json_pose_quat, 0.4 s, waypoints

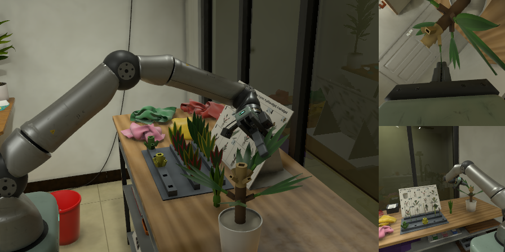R 658 -110 275, -14 -92 -35, 68 17 -71, 2. Base. Camera 229 -918 703, 26 89 -37, 96 -29 -2
{"arm": {"position": [0.658, -0.110, 0.275], "rotation": [0.155, 0.344, 0.747, -0.547], "gripper": 0.002}, "base": [0.000, 0.000, 0.000]}

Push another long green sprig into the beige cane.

{"arm": {"position": [0.660, -0.110, 0.274], "rotation": [0.153, 0.344, 0.750, -0.544], "gripper": 0.021}}
